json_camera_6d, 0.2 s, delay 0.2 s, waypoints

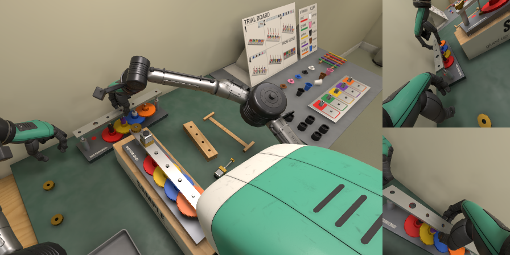R -230 -61 711, -8 65 75, -70 -58 43, 24, tips 15 27 124, 24 66 125, 7 66 125, -10 43 56, -22 42 51. L -407 73 628, -8 66 75, -60 57 -57, 33, tips 15 -22 125, 24 -70 125, 7 -71 126, -10 -40 66, -21 -39 59. Base. Camera 621, 8 -66 -75
{"right": {"position": [-0.230, -0.061, 0.711], "rotation": [-0.713, 0.490, -0.502, -0.696, -0.577, 0.426], "gripper": 0.024, "thumb": [0.015, 0.027, 0.124], "index": [0.024, 0.066, 0.125], "middle": [0.007, 0.066, 0.125], "ring": [-0.010, 0.043, 0.056], "little": [-0.022, 0.042, 0.051]}, "left": {"position": [-0.407, 0.073, 0.628], "rotation": [0.798, 0.493, -0.348, -0.598, 0.568, -0.566], "gripper": 0.033, "thumb": [0.015, -0.022, 0.125], "index": [0.024, -0.070, 0.125], "middle": [0.007, -0.071, 0.126], "ring": [-0.010, -0.040, 0.066], "little": [-0.021, -0.039, 0.059]}, "base": [0.000, 0.000, 0.000]}

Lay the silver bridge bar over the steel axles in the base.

{"right": {"position": [-0.230, -0.059, 0.714], "rotation": [-0.707, 0.495, -0.506, -0.703, -0.573, 0.421], "gripper": 0.010, "thumb": [0.017, 0.054, 0.115], "index": [0.022, 0.053, 0.121], "middle": [0.006, 0.053, 0.120], "ring": [-0.010, 0.043, 0.055], "little": [-0.021, 0.041, 0.052]}, "left": {"position": [-0.406, 0.073, 0.627], "rotation": [0.798, 0.493, -0.348, -0.598, 0.568, -0.566], "gripper": 0.033, "thumb": [0.015, -0.022, 0.125], "index": [0.024, -0.070, 0.125], "middle": [0.007, -0.071, 0.126], "ring": [-0.010, -0.041, 0.066], "little": [-0.021, -0.039, 0.059]}, "base": [0.000, 0.000, 0.000]}
